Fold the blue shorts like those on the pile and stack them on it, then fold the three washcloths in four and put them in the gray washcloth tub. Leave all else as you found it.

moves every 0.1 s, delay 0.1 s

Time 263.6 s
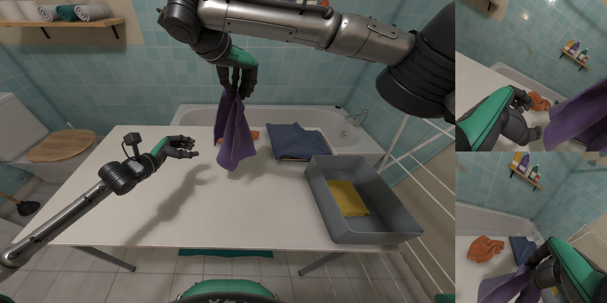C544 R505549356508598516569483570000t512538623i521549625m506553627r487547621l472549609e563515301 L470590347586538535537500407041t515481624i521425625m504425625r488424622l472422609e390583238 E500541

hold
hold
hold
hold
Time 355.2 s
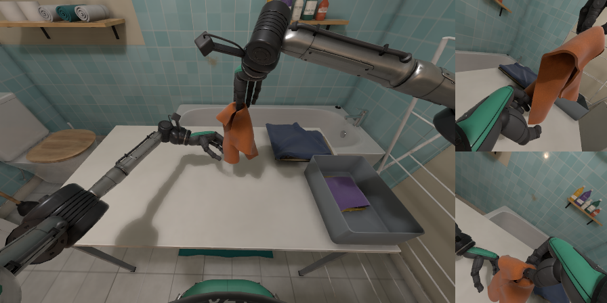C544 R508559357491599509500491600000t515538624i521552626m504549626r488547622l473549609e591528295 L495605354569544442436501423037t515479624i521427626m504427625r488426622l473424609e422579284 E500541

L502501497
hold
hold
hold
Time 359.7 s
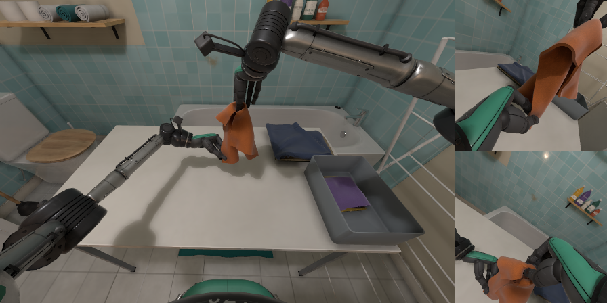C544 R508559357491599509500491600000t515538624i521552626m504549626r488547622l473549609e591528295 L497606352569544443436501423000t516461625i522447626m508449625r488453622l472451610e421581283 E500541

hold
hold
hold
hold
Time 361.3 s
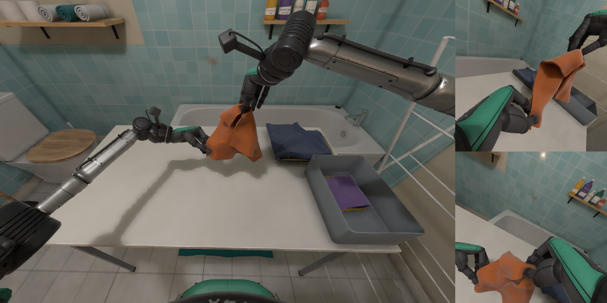C544 R513561356476597507502493600000t515538624i521552626m504549626r488547622l473549609e598532291 L482595351575550457450500413000t516460625i522447626m508449625r488453622l472451610e404577274 E500541

R509507498498501509500 L491475498502490505500
R509508498498501510500 L495473497502491505500
R509509497498501510500 L497471497502491506500
R510510497499501510500 L498470497502491507500
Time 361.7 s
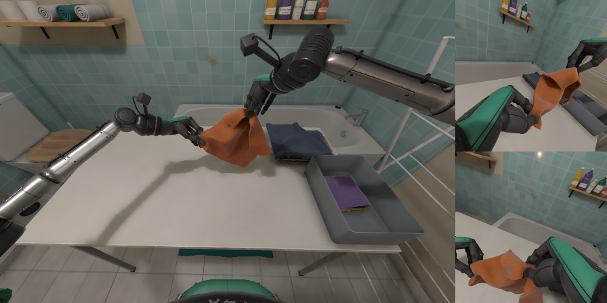C544 R517565355462592505505497600000t515538624i521552626m504549626r488547622l473549609e606538284 L478583351576558471465499406000t516460625i522447626m508449625r488453622l472451610e393570269 E500541

R510510498499501510500 L499469497502490507500
R509511498498501510500 L499468497502490507500
R506511498498500510500e512505486 L500468497502491507500
R503511497499500510500 L501469497502491507500
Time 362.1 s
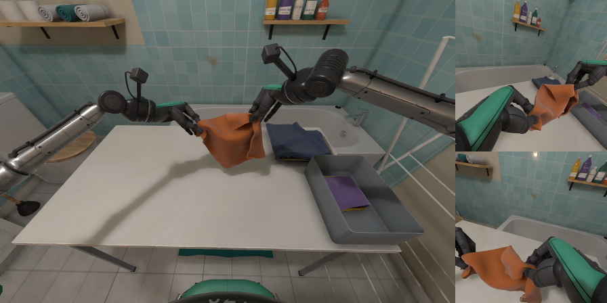C544 R520569354448586504506500600000t515538624i521552626m504549626r488547622l473549609e612541278 L478569350573567484479499402000t516460625i522447627m508449625r488453622l472451610e388562269 E500541

R501510498500501509500 L503470498502492507500e498482507
R500509498501501509500 L505470499501494507500e502483512
R498508498501501510500 L509470499501494508500
R496509498500501510500 L512472499501494508500
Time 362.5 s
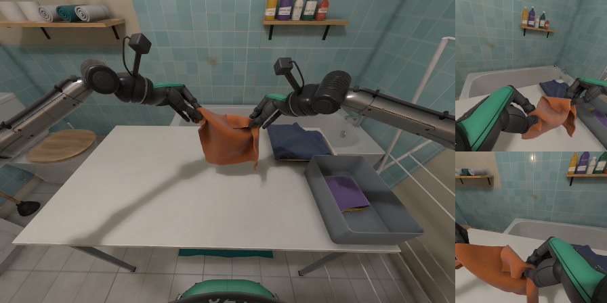C544 R519573353437577505508500600000t515538624i521552626m504549626r488547622l473549609e615544274 L480557350566574493490499401000t515460625i522447627m508448625r488453622l472451610e389555273 E500541

R494508498501500509500 L514470500501494508500
R493508498501500509500 L515472500500494507500
R494506498500501507500 L513478500500495506500
R495504498500501505500 L509484499501497505500
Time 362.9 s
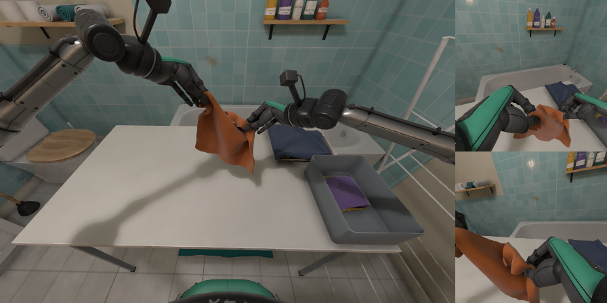C544 R516576352428569506509500600000t515539624i521552626m504549626r488547622l473549609e616547272 L486546350559581498499499400000t515460625i522447627m508448625r488453622l472451610e395549282 E500541

R496502498500500503500 L505491499
R498501499
hold
hold
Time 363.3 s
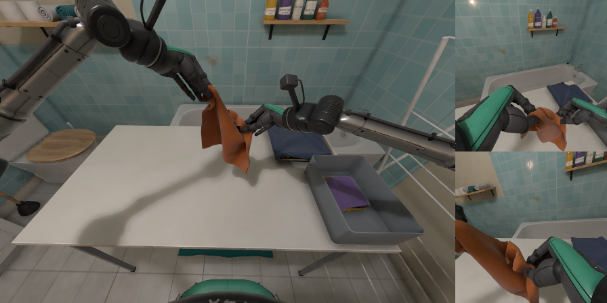C544 R515576352426567506509501600000t515539624i521552626m504549626r488547622l473549609e615548272 L487544350557582500500500400000t515460625i522447627m508448625r488453622l472451609e397548284 E500541

hold
hold
L500500500500499500500
hold
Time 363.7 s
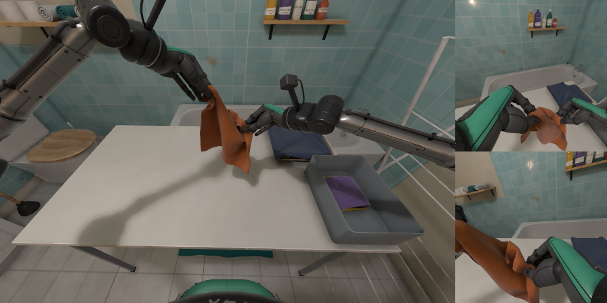C544 R515576352426567506509501600000t515539624i521552626m504549626r488547622l473549609e615548272 L487544350557582500500500400000t515460625i522447627m508448625r488453622l472451610e397548284 E500541

hold
L500499500
hold
hold
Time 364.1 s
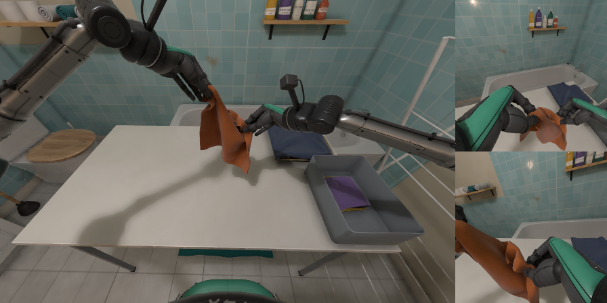C544 R515576352426567506509501600000t515539624i521552626m504549626r488547622l473549609e616548272 L487544350557582500500500400000t515460625i522447627m508448625r488453622l472451610e397548284 E500541

hold
hold
hold
hold
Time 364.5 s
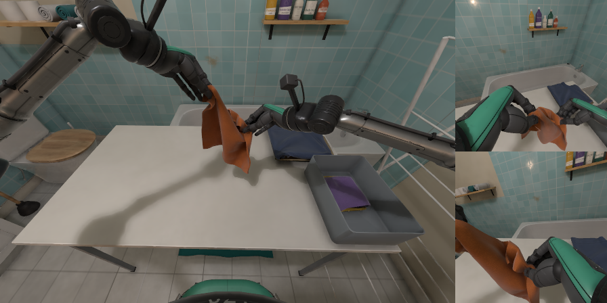C544 R515576352426567506509501600000t515539624i521552626m504549626r488547622l473549609e616548272 L487544350557582500500500400000t515460625i522447627m508448625r488453622l472451609e397548284 E500541

hold
hold
Rt507542475
Rt505533483i498483492m501492495r499505501l498505501
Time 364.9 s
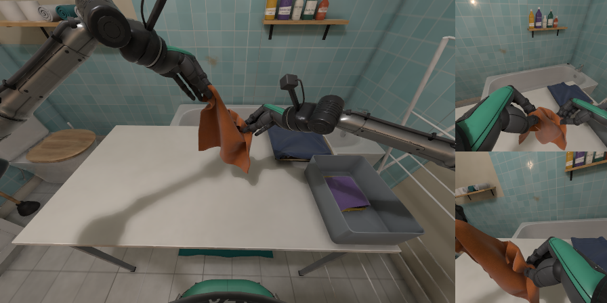C544 R515576352426567506509501600000t515539624i521552626m504549626r488547622l473549609e615548272 L487544350557582500500500400000t515460625i522447627m508448625r488453622l472451609e397548284 E500541

Rt502506496i500504499m500510499r499518502l497518502
Rt500482501i499522500m500520500r499531502l499525501
Rt499475501i499522500m500523500r500523500l502524499
Rt499473501i498522499m500517499r501510498
